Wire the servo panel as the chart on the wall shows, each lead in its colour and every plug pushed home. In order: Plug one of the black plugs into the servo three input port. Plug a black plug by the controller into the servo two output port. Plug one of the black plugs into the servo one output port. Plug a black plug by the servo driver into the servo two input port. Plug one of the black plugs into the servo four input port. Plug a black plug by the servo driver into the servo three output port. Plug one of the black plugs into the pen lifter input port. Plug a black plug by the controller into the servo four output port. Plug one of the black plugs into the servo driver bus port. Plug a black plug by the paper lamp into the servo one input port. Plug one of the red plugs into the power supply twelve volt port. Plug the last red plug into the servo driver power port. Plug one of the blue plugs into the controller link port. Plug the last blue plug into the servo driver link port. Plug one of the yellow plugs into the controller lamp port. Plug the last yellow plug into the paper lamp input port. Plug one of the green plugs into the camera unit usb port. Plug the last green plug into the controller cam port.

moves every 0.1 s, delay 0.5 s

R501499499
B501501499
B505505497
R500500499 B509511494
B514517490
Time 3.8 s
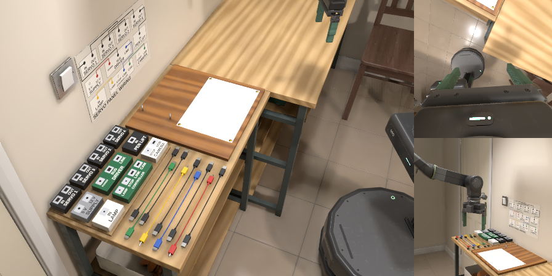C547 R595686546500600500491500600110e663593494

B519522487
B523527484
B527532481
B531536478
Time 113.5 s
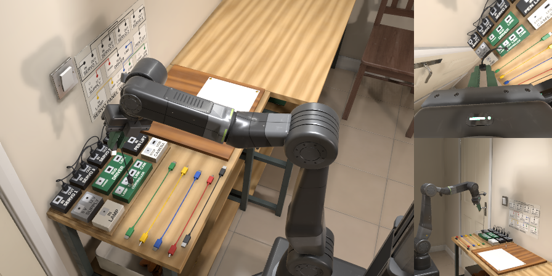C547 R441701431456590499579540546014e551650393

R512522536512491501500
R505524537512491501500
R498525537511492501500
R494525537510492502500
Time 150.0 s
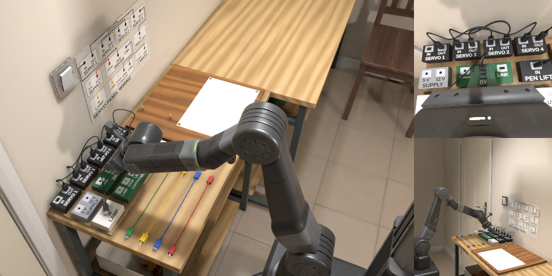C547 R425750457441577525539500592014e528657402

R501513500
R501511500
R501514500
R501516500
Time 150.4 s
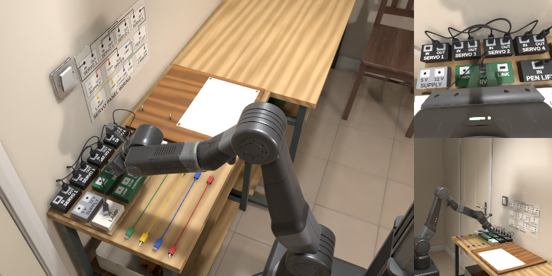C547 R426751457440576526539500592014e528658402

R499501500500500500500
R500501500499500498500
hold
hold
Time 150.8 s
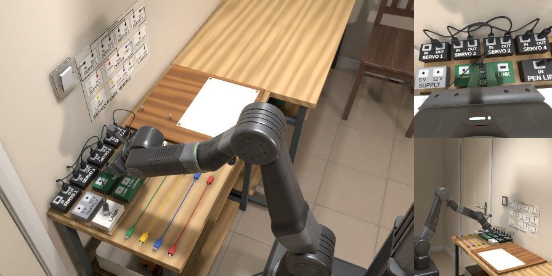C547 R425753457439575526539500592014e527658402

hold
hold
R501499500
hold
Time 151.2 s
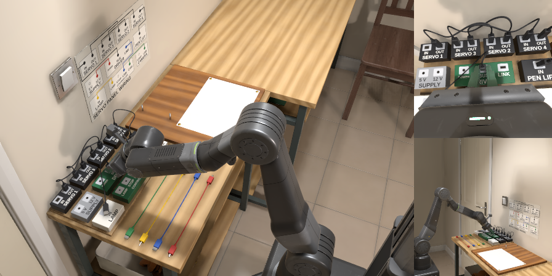C547 R425752457440576526539500592014e528658402

hold
hold
hold
R501499500500500500513
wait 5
R504496498498501499500
R509489495495502498500
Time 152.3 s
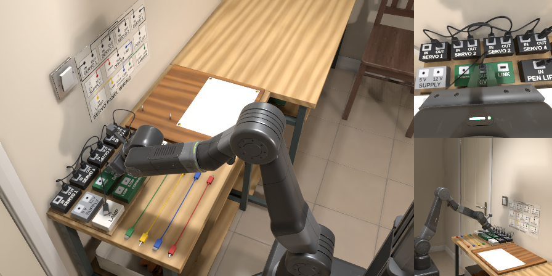C547 R425752457441576525539500592014e527658402

R515481492492503497500
R518476489488504495500
R517475487486506494500
R514479487484506494500
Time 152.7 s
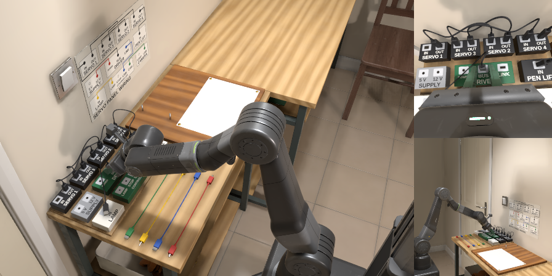C547 R425752457440576525539500592027e528658402

R510484487484506494500
R506488488484506493500
R502492488484507492500
R500495489485507492500
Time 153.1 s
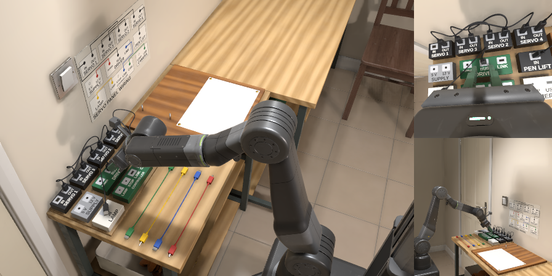C547 R431746454445582519544509590027e534655401

R498497489485507492500
R497498489485507492500
R497499489486507491500
R497499489486507491500
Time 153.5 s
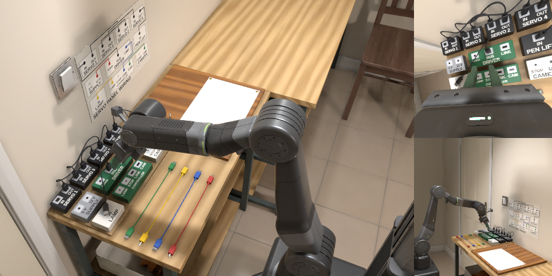C547 R435738447455589502555526580027e536654401

R497499489486507491500
R497499489486507491500
R497498488486506490500
R497499489487506490500
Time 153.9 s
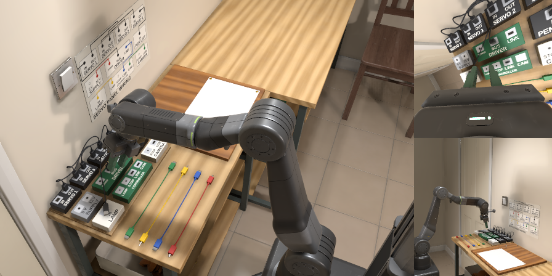C547 R434737443466593486566535566027e529657404

R497499489487507489500
R497499489487507489500
R497499489488507489500
R497500489488506488500
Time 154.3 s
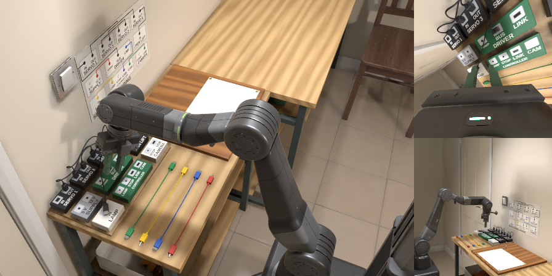C547 R432737439475592471576537553027e524660407

R497500489488506488500
R497502489488506488500
R498504489488506487500
R499508489489505487500
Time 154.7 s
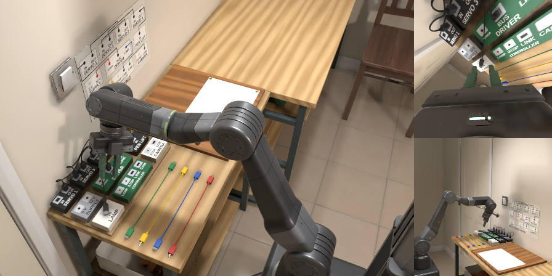C547 R431736434486588456587533538027e517665411

R499511489489505487500
R499513490490505487500
R500515492491504489500
R501514493493503492500
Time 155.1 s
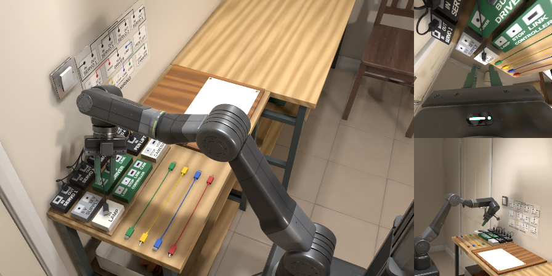C547 R429737429497580440595520523027e508673416

R501509496496502495500
R501503498
hold
R501499499500500500500
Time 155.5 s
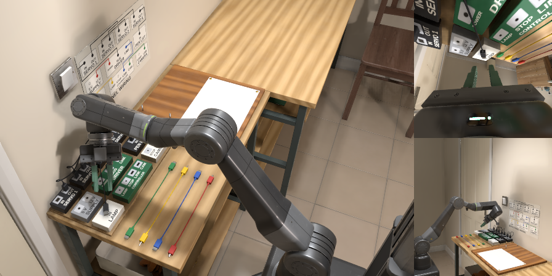C547 R428743425507569428599504513027e501679419

hold
R501504498
R501512494
R501516492
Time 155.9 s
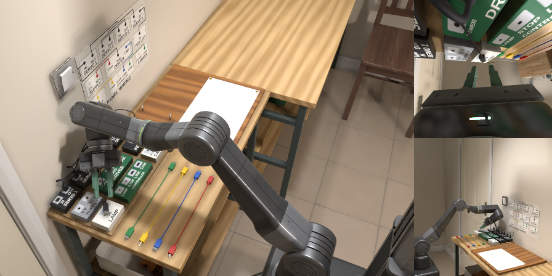C547 R428746423510565424599498511027e500681420

R502516492
R502511494
R502505497
hold
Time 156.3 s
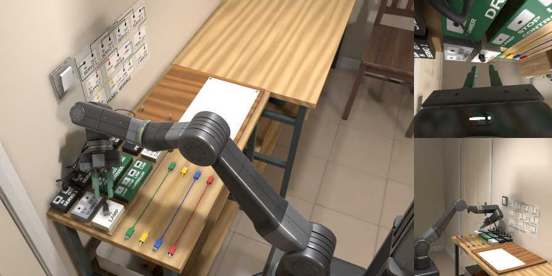C547 R428747423510565424599498511027e499681420

hold
R500499500500500500473
hold
hold
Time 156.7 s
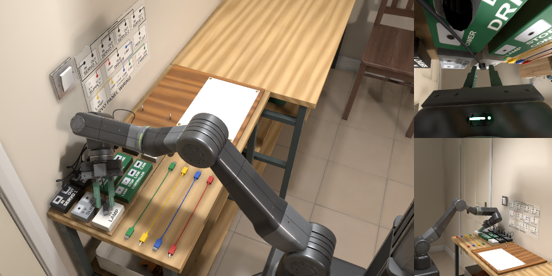C547 R429753420510565424599498511027e498681419

hold
hold
hold
hold
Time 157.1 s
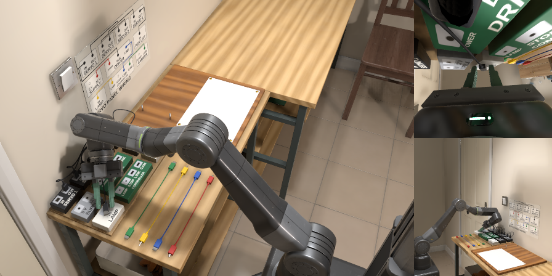C547 R428753420510565424599498511027e498681419

hold
R501494500502499503500
R501489500504498507500
R499484499507497510500
R497484500509496511500
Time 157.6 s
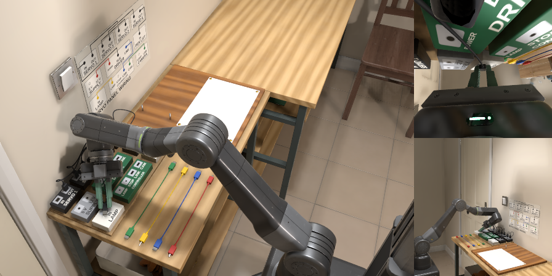C547 R428753420510565424599498511014e498682419

R494486500510495513500
R492489500511495514500
R491492500512495513500
R491494501512494513500
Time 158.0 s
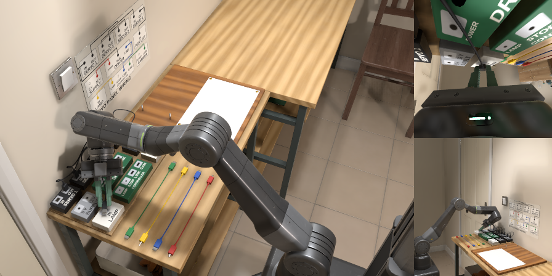C547 R428750420507568427599504513014e500679418

R489496501512493513500
R488498501512494512500
R488499501512494511500
R488499501513493512500
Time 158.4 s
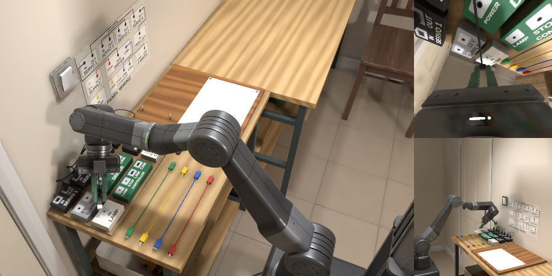C547 R425745420498579439595520522014e505673413

R488498501513493512500
R488499501513493511500
R487499502513494510500
R487499502513493510500
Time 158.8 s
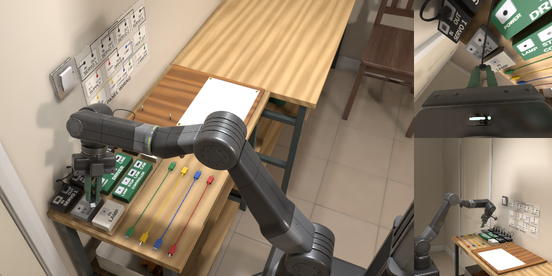C547 R420744420488587453588531535014e508670408

R487498503514493510500
R487499502514493510500
R487499502515493509500
R487498503515493509500
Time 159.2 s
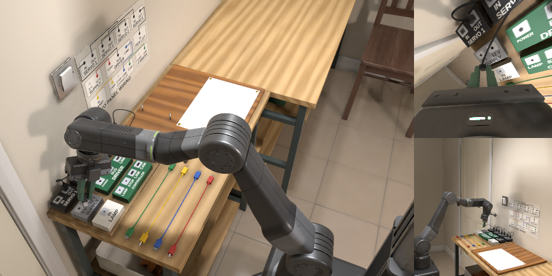C547 R414744421476592470577537553014e511667403

R487498503515493508500
R488499503515493508500
R487500504515494508500
R487500505515494507500
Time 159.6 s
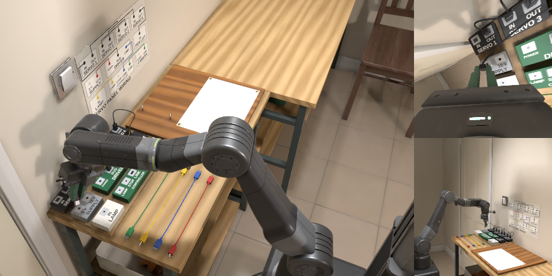C547 R408744422467593484566535566014e512666400

R486502505516494507500
R486504505516494507500
R487506505515494506500
R488507506515494505500
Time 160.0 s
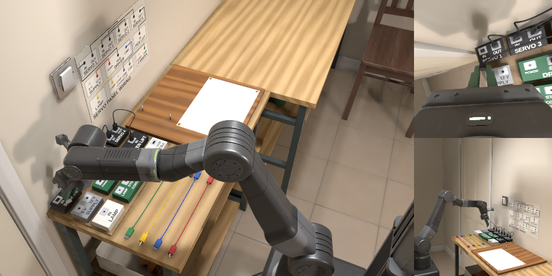C547 R402744424455589503554524581014e513665395

R491507505512496504500
R494506504508497503500
R497503502504498502500
hold
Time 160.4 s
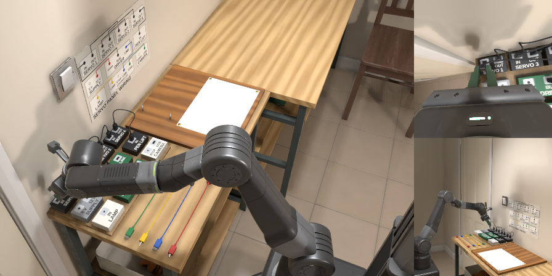C547 R396745426448583517545511588014e511666393

hold
hold
R501499501
hold
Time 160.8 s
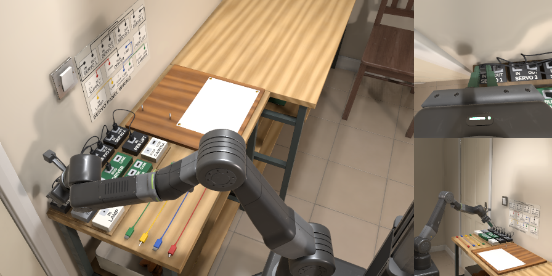C547 R392748428442578526540499592014e509667392

R502501501
R502503501
R501504500
R500504500
R501505500
R500507500
R501508501
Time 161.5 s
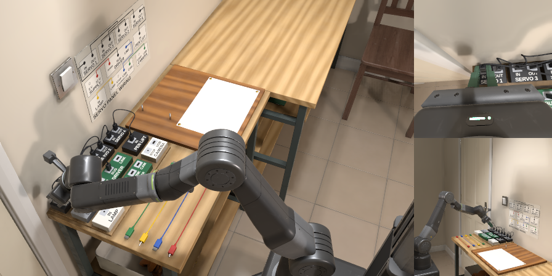C547 R392749428442577526540498592014e508668392

R501508501
R501508501
R500510501
R500512501
